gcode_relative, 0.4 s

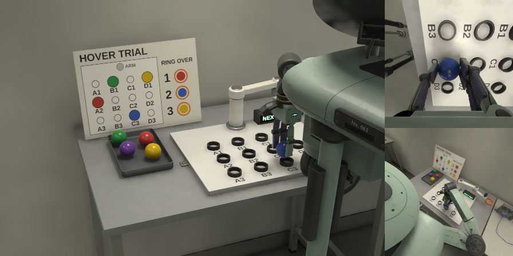R 492 -75 77, 0 0 -100, 99 -17 0, 46. Base. Camera -524 773 789, 79 -42 -45, -48 -88 -2

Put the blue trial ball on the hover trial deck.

G91 G1 X-3.6 Y-5.2 Z-14.5 A0.2 B-0.2 C0.0 S66.6
